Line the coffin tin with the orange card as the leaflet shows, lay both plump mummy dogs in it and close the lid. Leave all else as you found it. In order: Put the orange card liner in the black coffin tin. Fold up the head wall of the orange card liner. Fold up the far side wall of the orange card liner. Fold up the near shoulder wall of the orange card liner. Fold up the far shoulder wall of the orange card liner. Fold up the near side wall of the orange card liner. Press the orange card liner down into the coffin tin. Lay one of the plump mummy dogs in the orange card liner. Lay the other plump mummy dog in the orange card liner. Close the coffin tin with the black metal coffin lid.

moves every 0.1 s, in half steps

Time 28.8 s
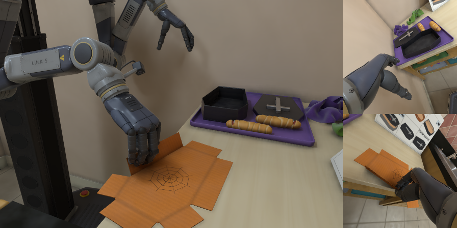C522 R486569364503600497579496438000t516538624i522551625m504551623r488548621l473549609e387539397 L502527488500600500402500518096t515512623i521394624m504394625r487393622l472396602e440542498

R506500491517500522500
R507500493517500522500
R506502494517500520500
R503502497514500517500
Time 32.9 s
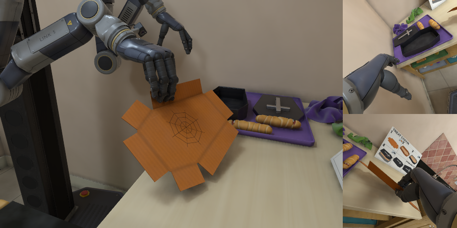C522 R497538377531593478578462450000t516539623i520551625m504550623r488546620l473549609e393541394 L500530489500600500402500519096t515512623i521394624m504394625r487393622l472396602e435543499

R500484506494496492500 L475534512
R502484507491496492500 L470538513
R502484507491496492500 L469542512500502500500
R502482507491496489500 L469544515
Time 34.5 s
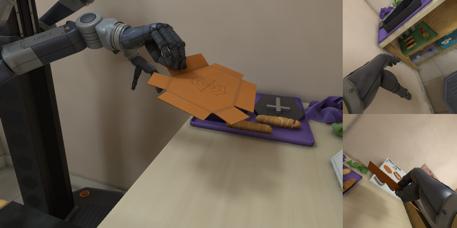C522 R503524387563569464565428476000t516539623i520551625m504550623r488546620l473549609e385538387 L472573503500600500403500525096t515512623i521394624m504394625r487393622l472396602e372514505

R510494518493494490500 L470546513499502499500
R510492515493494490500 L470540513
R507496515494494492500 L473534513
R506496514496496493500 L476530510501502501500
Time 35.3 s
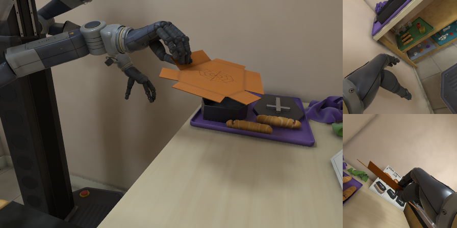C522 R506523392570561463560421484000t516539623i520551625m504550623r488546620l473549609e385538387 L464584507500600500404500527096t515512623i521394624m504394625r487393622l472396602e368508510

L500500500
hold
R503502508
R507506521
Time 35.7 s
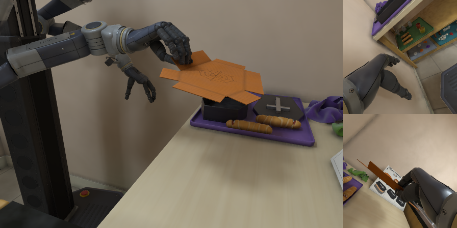C522 R507523394570561463560421484000t516539623i520551625m504550623r488546620l473549609e386538387 L464584507500600500404500527096t515512623i521394624m504394625r487393622l472396602e368508510

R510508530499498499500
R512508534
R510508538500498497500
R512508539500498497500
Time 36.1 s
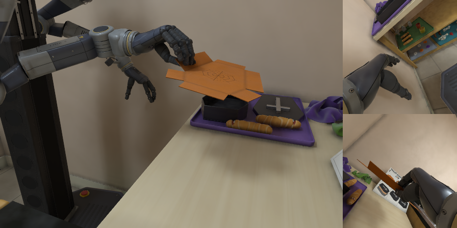C522 R510525401572560464559420485000t516539623i520551625m504550623r488546620l473549609e391539387 L464584507500600500404500527096t515512623i521394624m504394625r487393622l472396602e368508510

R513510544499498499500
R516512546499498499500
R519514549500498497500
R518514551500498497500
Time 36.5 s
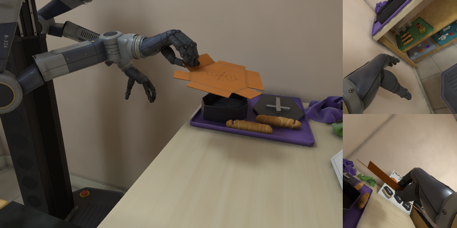C522 R514528412573558464558419486000t516539623i520551625m504550623r488546620l473549609e398541390 L464584507500600500404500527096t515512623i521394624m504394625r487393622l472396602e368508510

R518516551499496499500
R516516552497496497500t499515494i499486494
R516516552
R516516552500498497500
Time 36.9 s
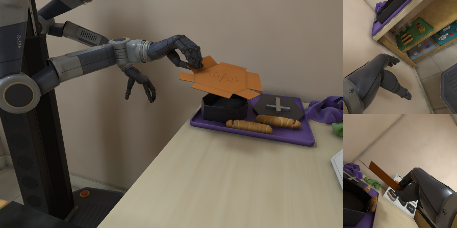C522 R518531423575556465556418489000t514539623i518551625m504550623r488546620l473549609e405543393 L464584507500600500404500527096t515512623i521394624m504394625r487393622l472396602e368508510

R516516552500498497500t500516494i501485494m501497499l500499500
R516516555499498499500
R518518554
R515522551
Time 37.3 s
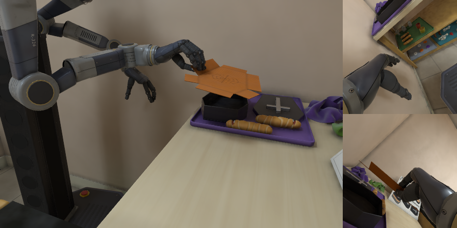C522 R522535435576555465556417490000t514539623i517551625m505549623r488546620l473549609e414543398 L464584507500600500404500527096t515512623i521394624m504394625r487393622l472396602e368508510

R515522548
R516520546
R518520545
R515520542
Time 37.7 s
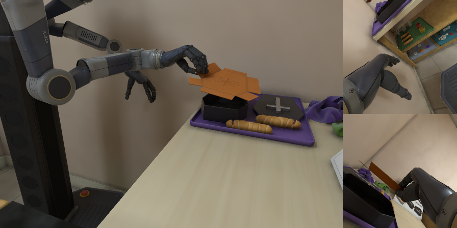C522 R526540445576555465556417490000t514539623i517551625m505549623r488546620l473549609e422542403 L464584507500600500404500527096t515512623i521394624m504394625r487393622l472396602e368508510

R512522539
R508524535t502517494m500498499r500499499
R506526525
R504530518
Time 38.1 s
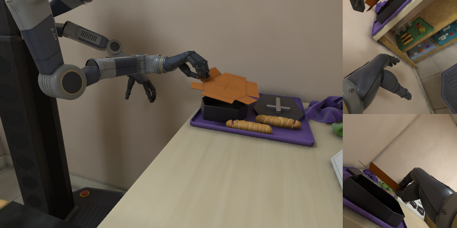C522 R528546452576555465556418490000t514539624i517551625m505549623r488546620l473549609e427540408 L465584507500600500404500527096t515512623i521394624m504394625r487393622l472396602e368508510

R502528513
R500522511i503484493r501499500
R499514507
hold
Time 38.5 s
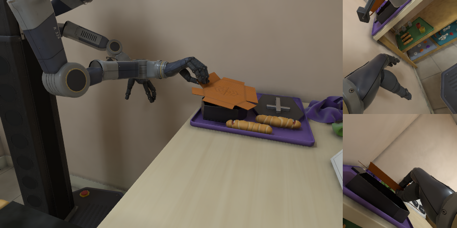C522 R528550455576555465556418490000t514539624i517550625m505549623r488547621l473549609e429540410 L465584507500600500404500527096t515512623i521394624m504394625r487393622l472396602e368508510

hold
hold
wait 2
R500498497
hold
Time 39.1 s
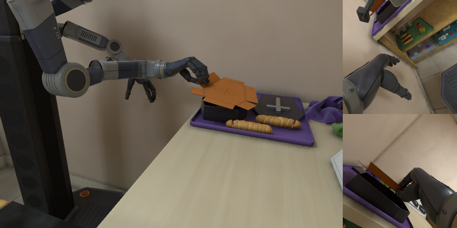C522 R528550455576555465556418490000t514539624i517550625m505549623r488547621l473549609e429540410 L465584507500600500404500527096t515512623i521394624m504394625r487393622l472396602e368508510

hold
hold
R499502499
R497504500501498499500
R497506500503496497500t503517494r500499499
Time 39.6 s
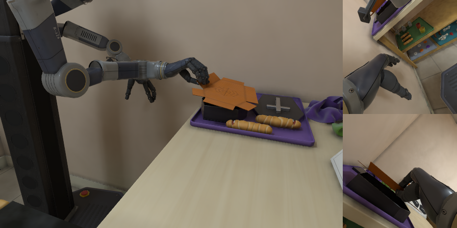C522 R528551455576555466555417490000t514539624i517550625m505549623r488547621l473549609e429540410 L465584507500600500404500527096t515512623i521394624m504394625r487393622l472396602e368508510

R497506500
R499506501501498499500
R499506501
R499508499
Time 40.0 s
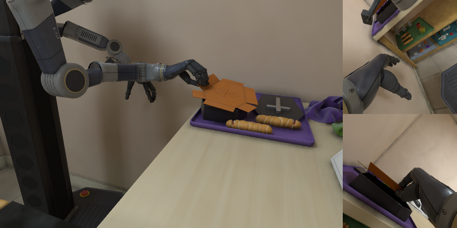C522 R528553455577555468555417490000t514539624i517550625m505549623r488547620l473549609e429540409 L465584507500600500404500527096t515512623i521394624m504394625r487393622l472396602e368508510

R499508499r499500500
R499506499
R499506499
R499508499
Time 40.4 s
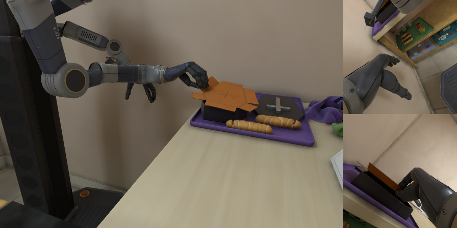C522 R528554455577555468555417490000t514539624i517550625m505550623r487547620l473549609e429540409 L465584507500600500404500527096t515512623i521394624m504394625r487393622l472396602e368508510

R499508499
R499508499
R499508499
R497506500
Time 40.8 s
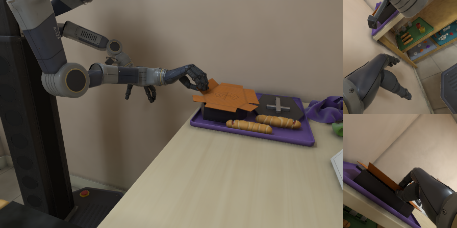C522 R528556455577555468555417490000t514539624i517550625m505550623r487547620l473549609e429540410 L465584507500600500404500527096t515512623i521394624m504394625r487393622l472396602e368508510

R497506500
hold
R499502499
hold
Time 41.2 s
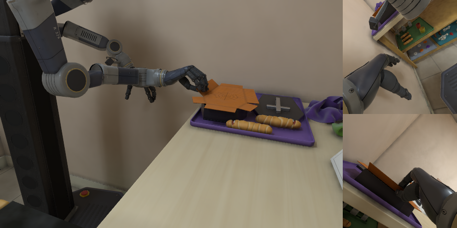C522 R528557455577555468555417490000t514539624i517550625m505550623r487547620l473549609e429540410 L465584507500600500404500527096t515512623i521394624m504394625r487393622l472396602e368508510

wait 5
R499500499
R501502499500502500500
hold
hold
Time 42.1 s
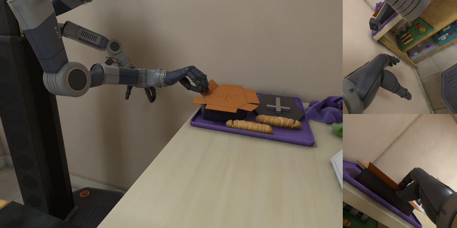C522 R528558455577555467555417490000t514539624i517550625m505550623r487547620l473549609e430539410 L465584507500600500404500527096t515512623i521394624m504394625r487393622l472396602e368508510

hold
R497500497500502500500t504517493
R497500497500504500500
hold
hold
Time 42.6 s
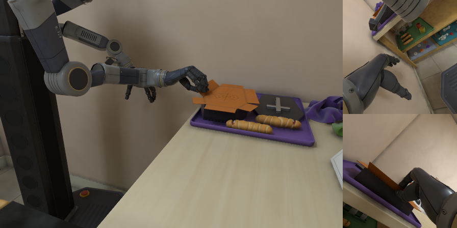C522 R528558455576555466555417489000t514539624i517550625m505550623r487547620l473549609e430539411 L465584507500600500404500527096t515512623i521394624m504394625r487393622l472396602e368508510

hold
R499498499t502509497i502491496m500499499
Rt500500501i500499500m500499500
Rt500499500i499502500m500502500r500502500l500502500
Rt500498500i499503500m500503500r500503500l500503500
Rt500497499i498506501m500504500r500505500l499505500
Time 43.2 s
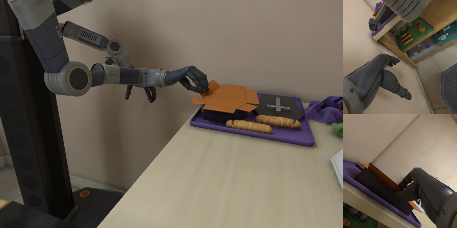C522 R528558455576555466555417489000t514536624i517551625m505551623r487549620l473550609e430539411 L465584507500600500404500527096t515512623i521394624m504394625r487393622l472396602e368508510

Rt500492500i499512500m500509501r500508500l500510500
Rt501482500i500522499m500518502r499518501l500520500
Rt501480501i501519499m500521502r500521501l500523501
Rt501487500i502515500m500516501r501516501
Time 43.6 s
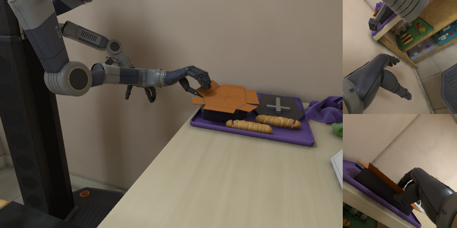C522 R528558455576555466555417489032t515521624i517568625m504568625r486565621l472568610e430539411 L465584507500600500404500527096t515512623i521394624m504394625r487393622l472396602e368508510

Ri503510500m500509500r501512500l500512500
Rr501507500
Ri503503500r500505500
Rm500501500
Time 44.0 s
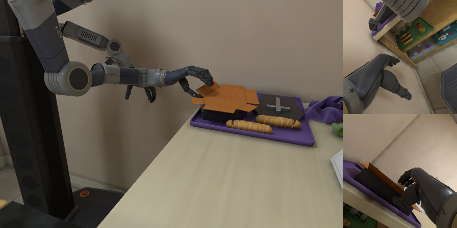C522 R528558455576555466555417489047t515516624i520578625m504577625r488578621l472580610e430539411 L465584507500600500404500527096t515512623i521394624m504394625r487393622l472396602e368508510

hold
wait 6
R497498500
R493496502
R489494503
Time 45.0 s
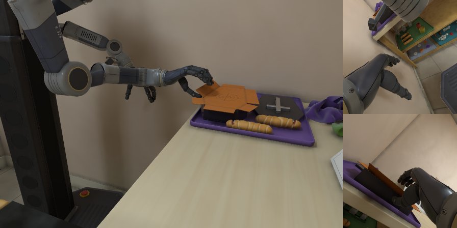C522 R527557455576555466555417489047t515516624i521578626m504577625r488578621l472580610e430539411 L465584507500600500404500527096t515512623i521394624m504394625r487393622l472396602e368508510

R489492503
R490492502
R490492502
R489494503
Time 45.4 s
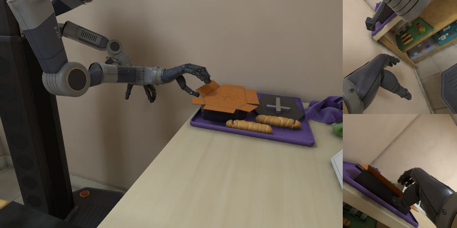C522 R525556456576555466555417489047t515516624i521578626m504577625r488578621l472580610e429539411 L465584507500600500404500527096t515512623i521394624m504394625r487393622l472396602e368508510

R490494504
R490492504
R490490504
R492492503
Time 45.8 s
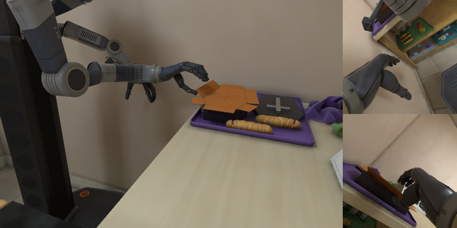C522 R524554457576555466555417489047t515516624i521578626m504577625r488578621l472580610e429540411 L465584507500600500404500527096t515512623i521394624m504394625r487393622l472396602e368508510

hold
hold
hold
R497490497501498504500t500492500i500508500m500509500r500509500l500508500
R497478497503496506500t500483500i500517500m500517500r500517500l501513498
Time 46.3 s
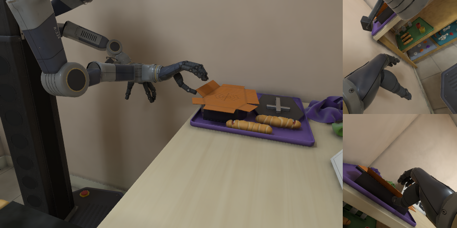C522 R523553457576556466556418489049t515515624i521579626m504579625r487579622l472582610e428540410 L465584507500600500404500527096t515512623i521394624m504394625r487393622l472396602e368508510

R497472497504496507500t500479500i500524499m500523500r500519500l501517495
R496470499504494507500t500479499i500518499m500521500r500518500l500516493
R496466499506492508500t500486498l499512494
R496464499506492508500i500505499r500507500
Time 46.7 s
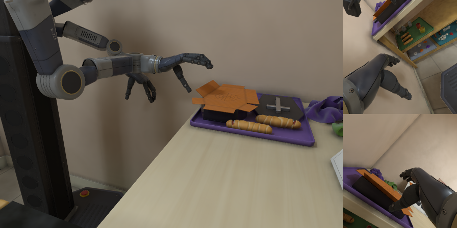C522 R523547458574561472561422489096t515490624i521603625m504605626r487602622l472602603e426541408 L464584507500600500404500527096t515512623i521394624m504394625r487393622l472396602e368508510

R494464497506494508500r500505500
R494464497504492510500
R501474496503488511500l500499501
R507486493503484514500
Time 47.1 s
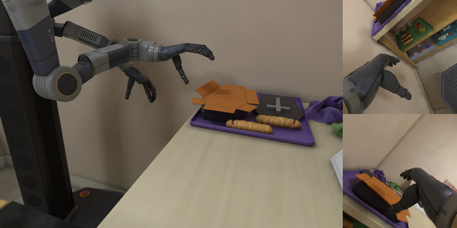C522 R522541457570568479568427491096t515488623i521606624m504606625r487607622l472605602e425541406 L464584507500600500404500527096t515512623i521394624m504394625r487393622l472396602e368508510

R510494490502480516500l501500500
R513494490500480514500
R513494490500480514500l500501499
R513494490500478517500
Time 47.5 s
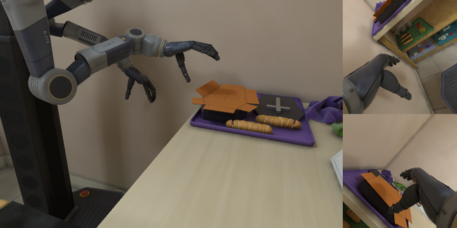C522 R525540456564576489577436501096t515488623i521606624m504606625r487607622l473603603e423542404 L464584507500600500404500527096t515512623i521394624m504394625r487393622l472396602e368508510

R514494489500478517500
R515492490500476517500
R515492490500476517500
R515492490500476517500
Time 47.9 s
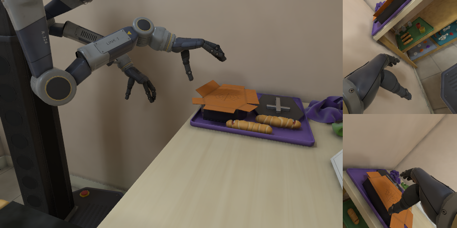C522 R528539454554584500583446515096t515488623i521606624m504606625r487607622l473602604e424542403 L464584507500600500404500527096t515512623i521394624m504394625r487393622l472396602e368508510

R515494490500476517500
R515494490500476517500
R514494491500476517500e528492508
R514494491502476518500
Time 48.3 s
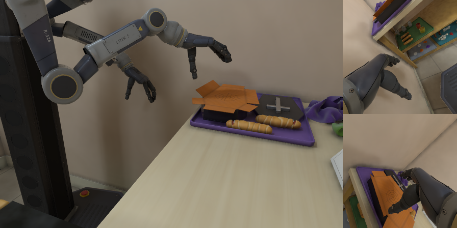C522 R531538452542590508585457530096t515488623i521606624m504606625r487607622l473602604e430540404 L465584507500600500404500527096t515512623i521394624m504394625r487393622l472396602e368508510

R515494493502476518500
R515494490499476518500
R515498490497474517500
R515504493496474513500
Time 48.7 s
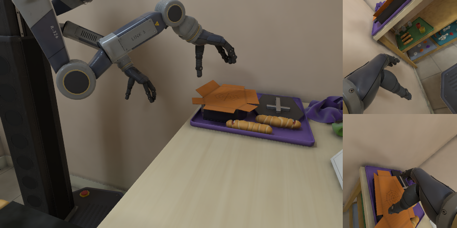C522 R535537451527595514583469547096t515488623i521606624m504606625r487607622l473602604e439537404 L465584507500600500404500527096t515512623i521394624m504394625r487393622l472396602e368508510

R515508493494474511500
R515512493494474511500
R515514493494474509500
R514514491494474509500
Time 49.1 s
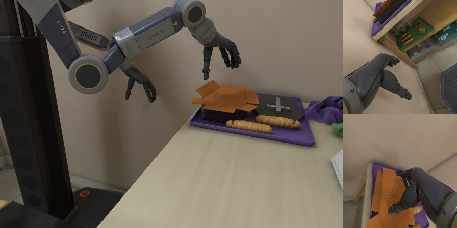C522 R538540450516598514574478564096t515488623i521606624m504606625r487607622l473602604e448533403 L465584507500600500404500527096t515512623i521394624m504394625r487393622l472396602e368508510

R514512491494474509500
R515510493494476509500
R514510494493476507500
R514510494493476507500
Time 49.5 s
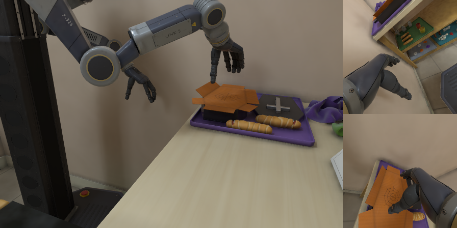C522 R541543448507599512561486578096t515488623i521606624m504606625r487607622l473602604e456528402 L465584507500600500404500527096t515512623i521394624m504394625r487393622l472396602e368508510

R511510494494478509500
R511510494494480509500
R511510494493480507500
R508510494494480506500
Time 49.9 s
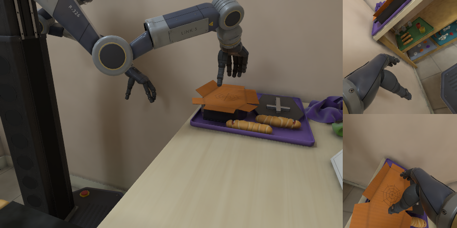C522 R544546447499600507548494587096t515488623i521606624m504606625r487607622l472602603e464521402 L465584507500600500404500527096t515512623i521394624m504394625r487393622l472396602e368507510

R506516497496484504500
R503524497497486506500
R500526497499488504500
R499526499499492501500
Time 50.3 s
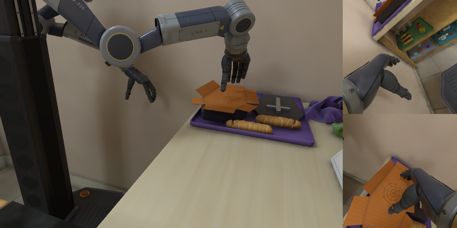C522 R545551446494600505538498592096t515488623i521606624m504606625r487607622l472602603e468517402 L465584507500600500404500527096t515512623i521394624m504394625r487393622l472396602e368507510

R499524499500494500500
R497522500500494500500
R499512499500496500500
hold
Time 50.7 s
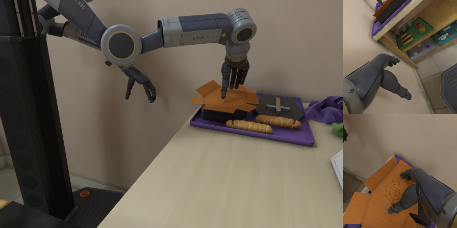C522 R545555446494600504534498594096t515488623i521606624m504606625r487607622l472602603e469516402 L465584507500600500404500527096t515512623i521394624m504394625r487393622l472396602e368507510

hold
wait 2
R497500500
R499502499
R499502499
